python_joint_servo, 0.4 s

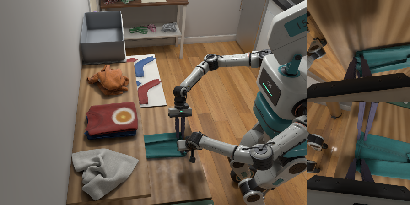R joints 73 28 -87 71 -81 60 -56, 556 -58 779, 4 48 -88, 100 2 6, 17. L joints 80 28 -99 73 -73 52 -54, 555 53 779, 6 -48 -88, 100 1 6, 16. Torso joints 320. Base. Camera 847 1022 2006, -9 -75 -66, -99 12 0
right.servo_j([1.268, 0.495, -1.518, 1.244, -1.416, 1.043, -0.972])
right.gripper.move(0.017)
left.servo_j([1.390, 0.489, -1.732, 1.270, -1.280, 0.914, -0.945])
left.gripper.move(0.016)
torso.move(0.320)
base.move(0.000, 0.000, 0.000)

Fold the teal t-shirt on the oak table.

right.servo_j([1.263, 0.477, -1.516, 1.205, -1.412, 1.046, -0.996])
right.gripper.move(0.007)
left.servo_j([1.385, 0.465, -1.731, 1.225, -1.273, 0.932, -0.962])
left.gripper.move(0.008)
